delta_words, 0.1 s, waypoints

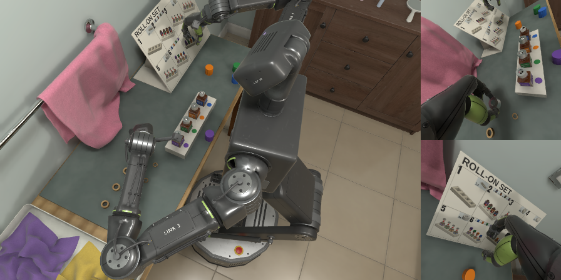R -19 853 953, 0 100 -1, -77 0 64, 33, tips 15 23 124, 23 71 125, 6 71 125, -10 41 66, -21 39 60. L -156 925 497, -1 100 -1, 23 0 -97, 12, tips 16 -27 124, 16 -63 125, 6 -45 62, -10 -43 56, -22 -42 50. Base. Camera 1836, 5 87 49, 100 -6 0

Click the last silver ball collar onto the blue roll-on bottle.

R right 1 ccw 1 open 1t500500500i500500500m500500501r500500500l500499500 L right 28 up 4 away 64 tipaway 0 close 12t502484496i501516495m500500500r500500500l501501501 B499500500
